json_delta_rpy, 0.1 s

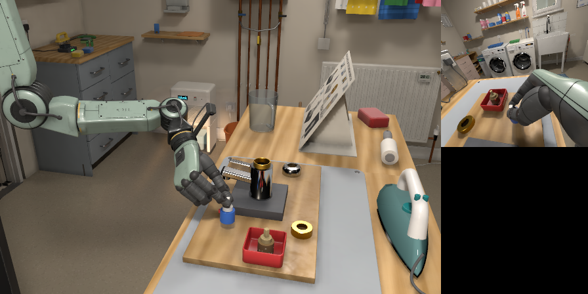R 580 -147 94, 67 -30 -67, -41 -91 0, 0, tips 19 41 149, 23 63 150, 8 53 77, -13 50 69. Base. Camera 521 -963 607, 6 91 -42, 100 -6 0

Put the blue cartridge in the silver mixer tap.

{"arm": {"position": {"x": 6.2, "y": 7.2, "z": 16.8}}}
